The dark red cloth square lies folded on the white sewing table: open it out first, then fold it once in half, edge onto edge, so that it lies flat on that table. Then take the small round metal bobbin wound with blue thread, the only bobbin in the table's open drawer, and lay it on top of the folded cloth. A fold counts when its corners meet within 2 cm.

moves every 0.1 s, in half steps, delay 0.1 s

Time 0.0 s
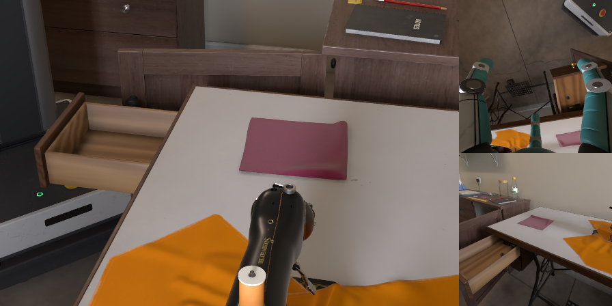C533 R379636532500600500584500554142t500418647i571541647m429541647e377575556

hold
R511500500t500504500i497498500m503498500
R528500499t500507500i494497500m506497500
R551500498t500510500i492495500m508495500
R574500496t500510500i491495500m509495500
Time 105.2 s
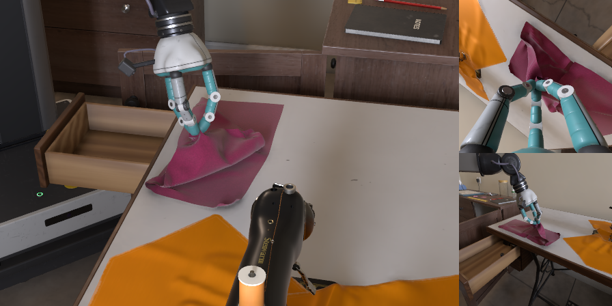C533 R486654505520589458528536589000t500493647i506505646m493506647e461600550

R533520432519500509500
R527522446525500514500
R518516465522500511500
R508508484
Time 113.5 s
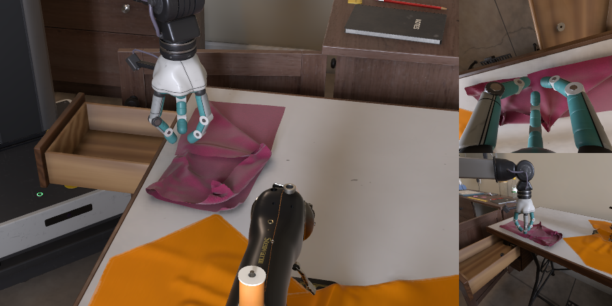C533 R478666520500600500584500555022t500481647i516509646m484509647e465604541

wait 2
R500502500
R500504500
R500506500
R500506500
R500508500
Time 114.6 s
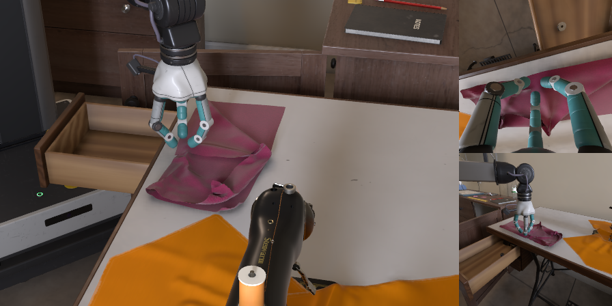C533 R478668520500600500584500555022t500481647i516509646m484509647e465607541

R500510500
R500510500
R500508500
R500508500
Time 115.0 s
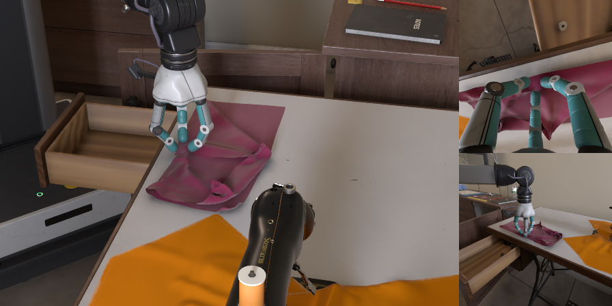C533 R478671520500600500584500555022t500481647i516509646m484509647e465609541

R500508500
R500508500
R500506500
R500500500
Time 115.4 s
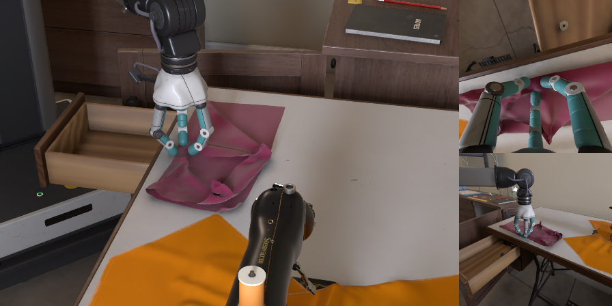C533 R478672520500600500584500555021t500481647i516509646m484509646e465611541

Ri501501501
hold
Ri501501501m498501501
hold
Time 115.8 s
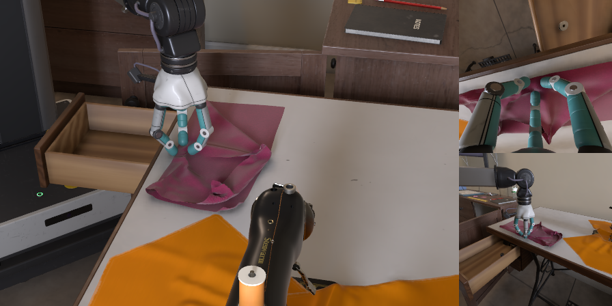C533 R478672520500600500584500555021t500481647i516509646m484509646e465611541

Rt500502500i500500501m500500501
Rt500505500i497498501m503498501
Rt500505500m504498500
Rt500505500i496498500m504498500
Rt500505500i496498500m504498500
Rt500505500i496498500m504498500
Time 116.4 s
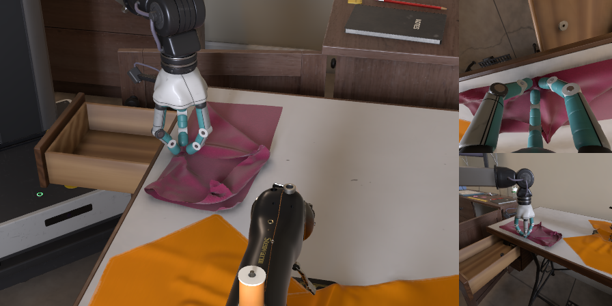C533 R478672520500600500584500555011t500487647i512507646m488507646e465611541

Rt500505500i496498500m504498500
Rt500505500i496498500m504498500
Rt500506500i496497500m505498500
Rt500505499i499499500m501500500
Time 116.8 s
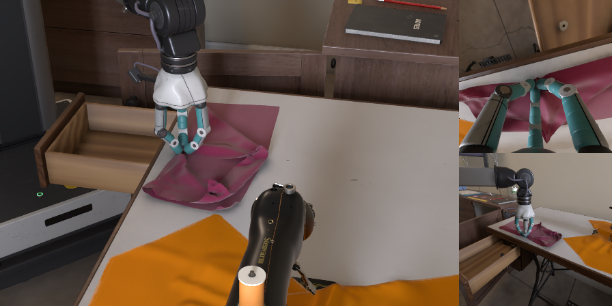C533 R478672521500600500584500555004t500491648i509506647m490505647e465611541

Rt500506497i494496497m506497497
Rt500508496i492495496m508495496
R502496499
R502484499m508495496e500482500
R500470500e500468500
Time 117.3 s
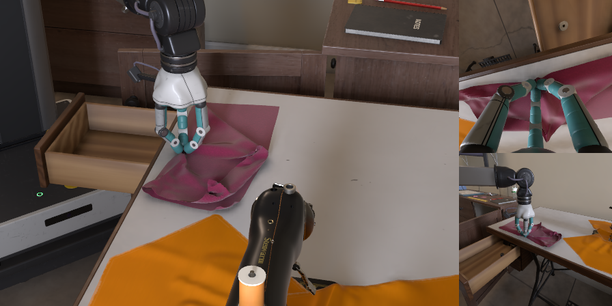C533 R479671520500600500584500555002t500492648i507505647m492506647e465609541

R498464501e500464500
R500474500e500474500
hold
hold
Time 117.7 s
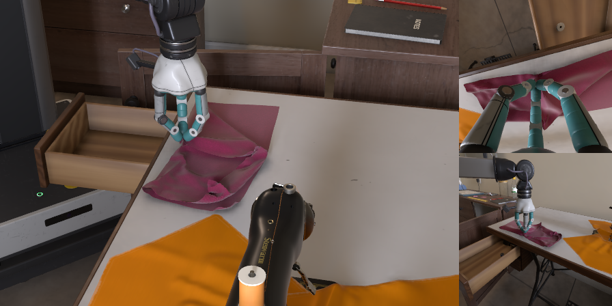C533 R478665520500600500584500555002t500492648i507505647m492506647e465604541

hold
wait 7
R500496500
R500488500e500488500
R500478500e500478500
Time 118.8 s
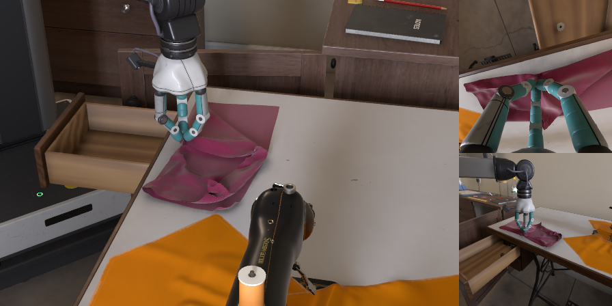C533 R479665520500600500584500555002t500492648i507505647m492506647e465603541

R500476500e500478500
hold
hold
hold
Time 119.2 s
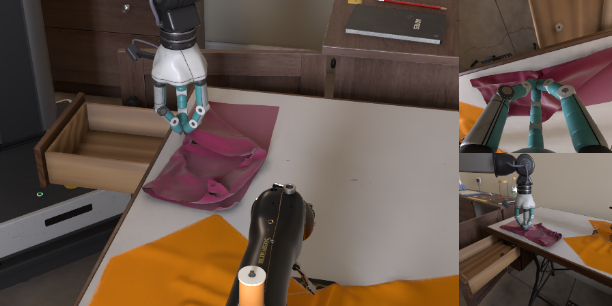C533 R479661520500600500584500555002t500492648i507505647m492506647e465600541

hold
hold
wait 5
R506498504496500506500
R513498512488500513500
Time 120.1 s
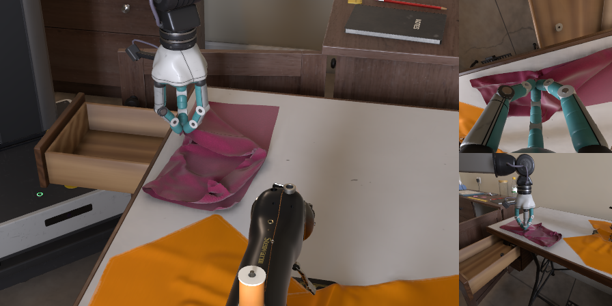C533 R479661521498600499584502554002t500492648i507505647m492506647e467600542

R521496520482500520500
R525490524478500524500
R530484526475500528500
R534480529475500528500
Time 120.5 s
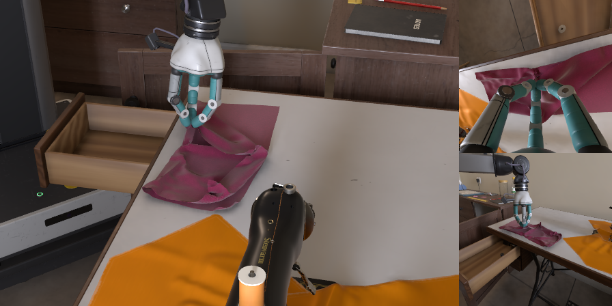C533 R484659525481597483581525552001t500493648i507505647m492505647e480600555

R534476529475500530500
R535470533475500530500
R541464537475500528500
R548460543475500528500
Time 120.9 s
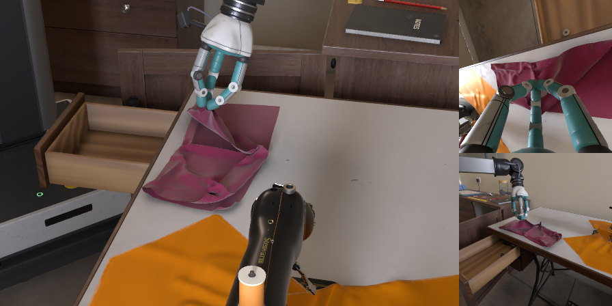C533 R491653532462586466573551545001t500493648i507506647m492505647e497600570

R554464547480500521500
R557474550486500514500
R545486542
R534498531499500503500
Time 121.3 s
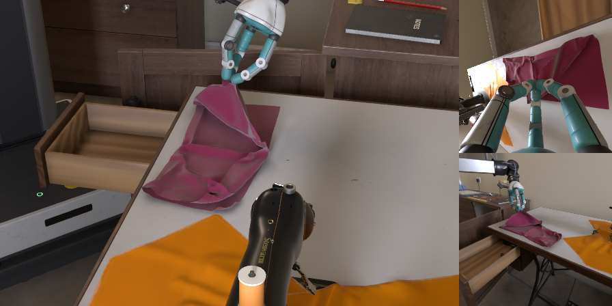C533 R502647541452577457567563539001t500493648i507506647m492505647e512600583

R517502515
R506502504
hold
hold
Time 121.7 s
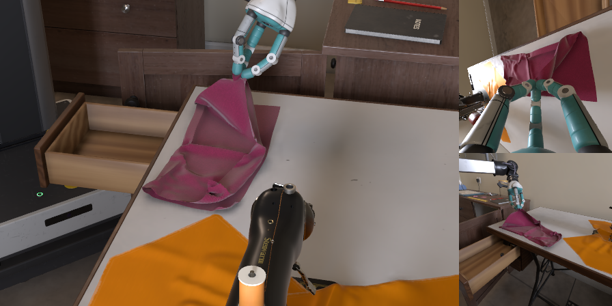C533 R504647543452577458567563539001t500493648i507506647m492505647e515600585

R500502500
R500512500e501514502
R500528500e500528500
R500544500e499540498
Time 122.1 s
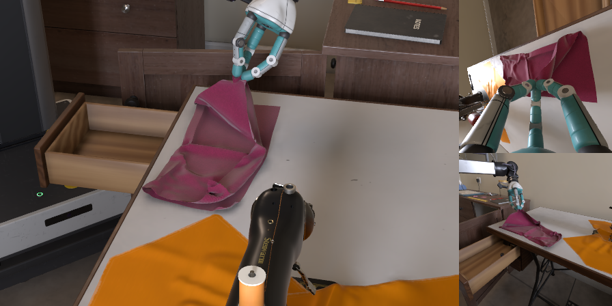C533 R504649543452577457567563539001t500493648i507506647m492505647e515601585

R500554500e497544497
R500558500e496544495
R499552498e497544497
R500550500e499544498
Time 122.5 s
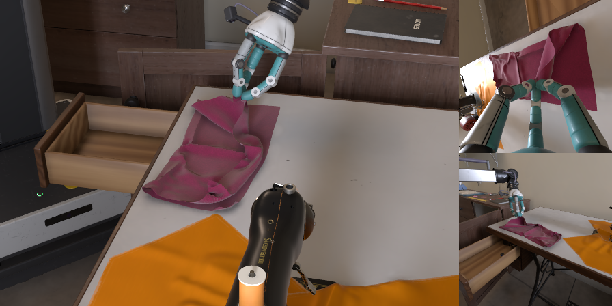C533 R505661543453578458567562540001t500493648i507506647m492505647e514613584

R500548500e500544500
R500540500e503544503
R500524500e503530503
hold
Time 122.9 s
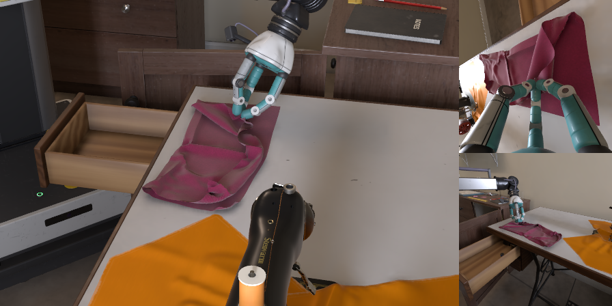C533 R505669543452577457566564539001t500493648i507506647m492505647e515621585

R498498501
hold
hold
R503500501
R510500509
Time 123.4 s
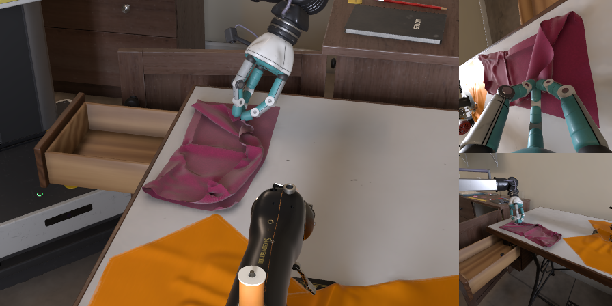C533 R504668543452577457567563539001t500493648i507506647m492505647e515621585

R521500520
R530500526
R534500531
R535500533
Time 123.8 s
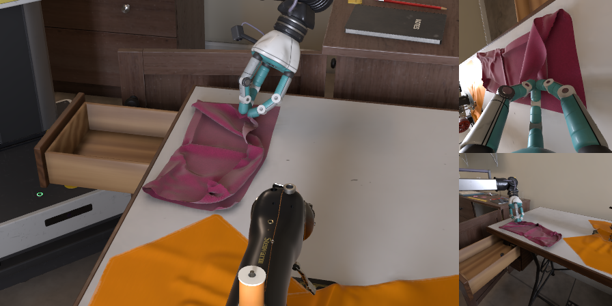C533 R509668548452577457567563539001t500493648i507506647m492505647e520621589

R534500531
R530500526
R524500521
R513500512
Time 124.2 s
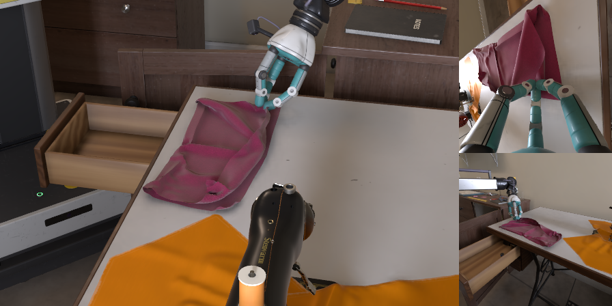C533 R516668553452577457567563539001t500493648i507506647m492505647e525621594

hold
hold
hold
hold
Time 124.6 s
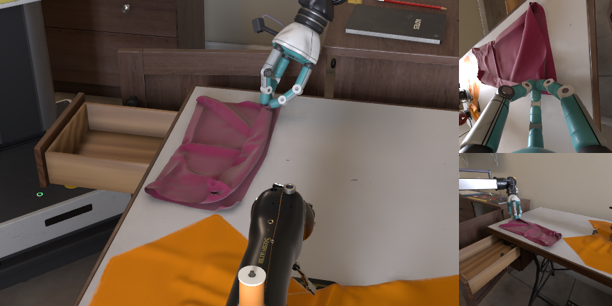C533 R518668555452577457567563539001t500493648i507506647m492505647e527621595

R506500510
R509500518
R508500514
hold
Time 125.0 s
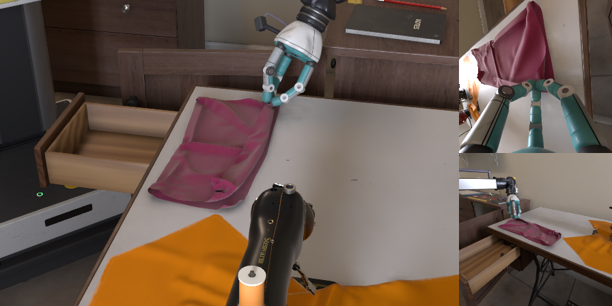C533 R519668557452577457567563539001t500493648i507506647m492505647e528621597

R500500500
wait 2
Rt500501498i498498498m502498498
Rt500492499i506502499m494503499
Rt500485499i512506500m488506500
Rt500486500i512506501m488506501
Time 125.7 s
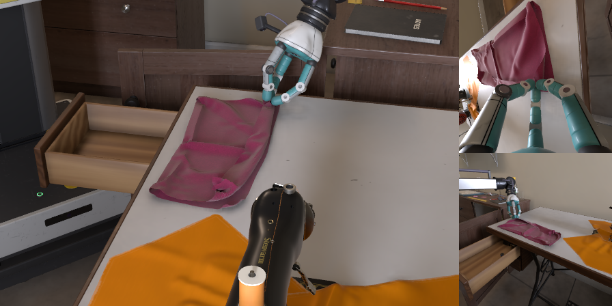C533 R519668558452577457567563539007t500488647i510506646m490506646e528621597

hold
Ri504502500
Rm499501500
hold
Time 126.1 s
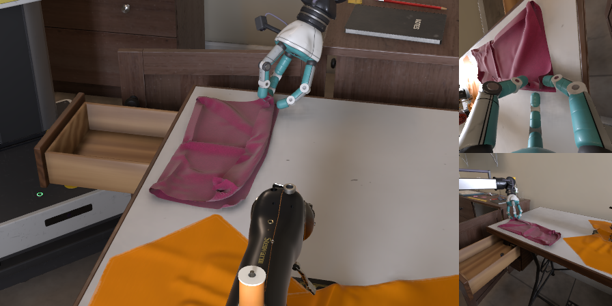C533 R519668557452577457567563539030t500477647i520511647m480511647e528621597

hold
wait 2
R500496500
R500484500e501484502
R500468500e501468502
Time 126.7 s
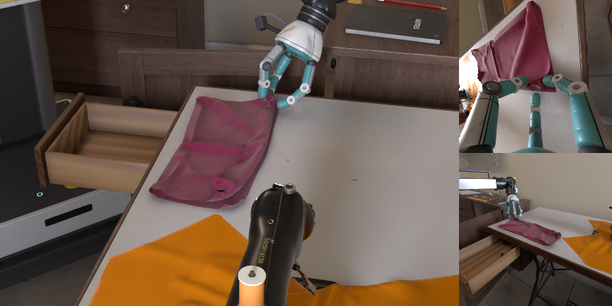C533 R519668557452577457567563539030t500477647i520512647m480511647e528621597

R500452500e503458503
R500442500e506456504
R500444500e504456505
R500448500e503456501
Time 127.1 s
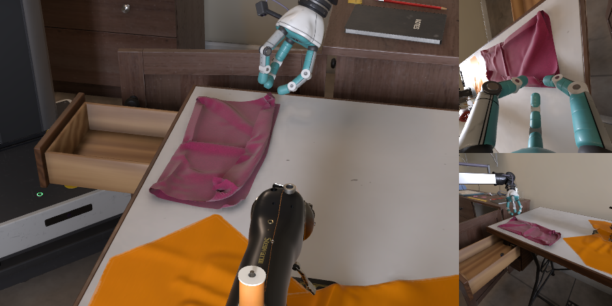C533 R519659557451576457566565539030t500477647i520512647m480511647e528613597

R500448500e501456502
R500452500e500456500
R500464500e496460495
hold
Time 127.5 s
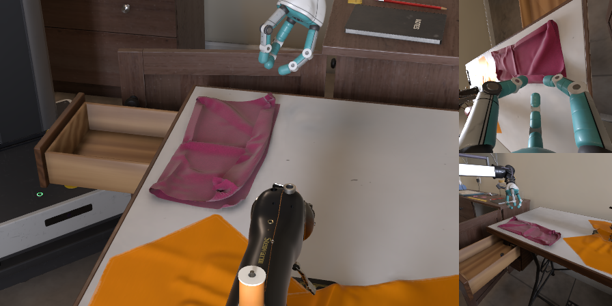C533 R519648558451576457566564539030t500477647i520512647m480511647e528601597

hold
R500502500
hold
hold
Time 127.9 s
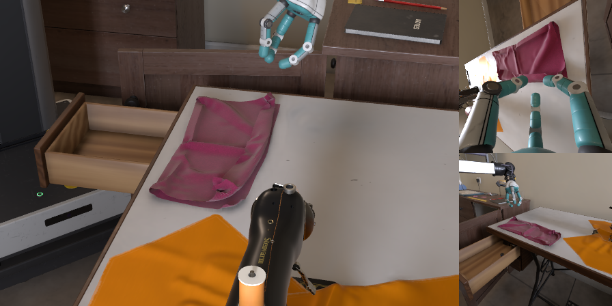C533 R519647558452577457567563539030t500477647i520512647m480511647e528600597

R493504483497506493500t500497500i502501500m497502500
R487510464496514484500t500494500i505503500m494503500
R482516440494524474500t500491500i508505500m492505500
R480520424491532467500t500490500i510506500m491505500
